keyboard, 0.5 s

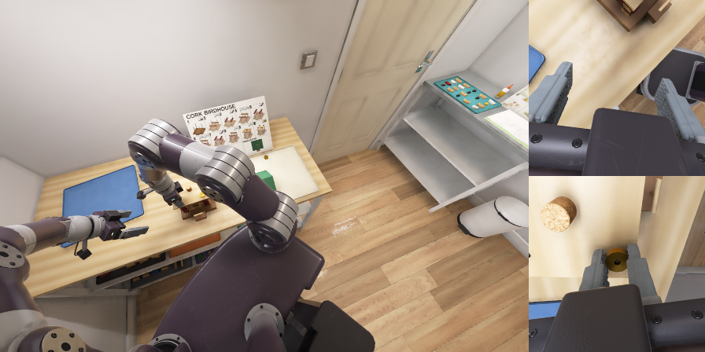R -368 756 332, 0 100 0, 55 0 -84, 25. L -472 679 217, 28 88 39, 81 0 -58, 94. Base. Head -52 59. Camera 888, 0 85 52, 100 0 0

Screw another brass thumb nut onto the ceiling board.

R> e12 z15
